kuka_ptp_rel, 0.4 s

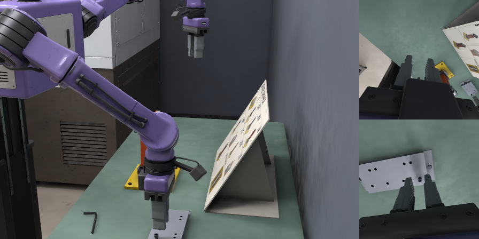R joints 105 40 38 81 96 60 5, 551 -318 68, 0 0 -100, 12 -99 0, 22. L joints 147 65 40 109 78 106 -134, 459 338 331, 0 0 -100, 72 -69 0, 28. Torso joints 824. Base. Camera 838 -1147 593, -27 91 -31, 96 28 0

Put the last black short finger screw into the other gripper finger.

R: PTP_REL {A1 -1.55, A2 -0.51, A3 0.42, A4 -1.38, A5 0.48, A6 -0.45, A7 -0.73}
L: PTP_REL {A1 -0.08, A2 -0.09, A3 0.03, A4 -0.10, A5 0.06, A6 -0.04, A7 -0.01}
